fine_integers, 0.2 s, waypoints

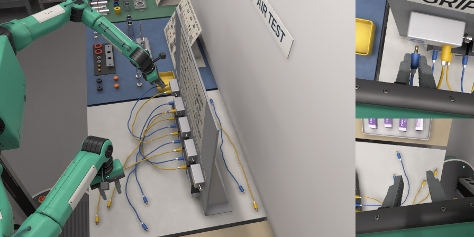R 433 -348 334, 5 -16 -99, -97 -25 -1, 40. L 705 285 192, 47 0 -88, -1 -100 0, 14. Base. Camera 540 -935 1355, 13 64 -76, 98 -19 0
43254,-34808,33386,24000,-18549,2125,4037,70526,28524,19174,-30479,178,-7606,1369,0,0,0

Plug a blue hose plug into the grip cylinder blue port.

43291,-34809,33363,24001,-18548,2119,4037,71035,28736,19306,-30551,143,-7712,45,-6,-5,1
